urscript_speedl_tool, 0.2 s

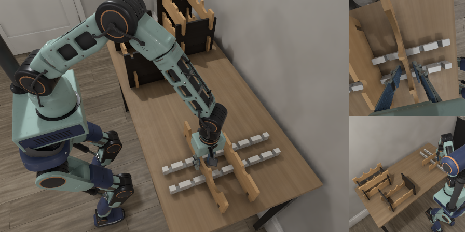R 113 841 416, 0 100 0, -94 0 -35, 38. Base. Camera 1642, 1 80 60, 100 -1 0

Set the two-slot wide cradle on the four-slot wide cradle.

speedl(in_tool([0.002, 0.000, 0.042, 0.00, 0.00, 0.00]), a=5)
rq_move(184)
set_base([0.000, 0.000, 0.00])
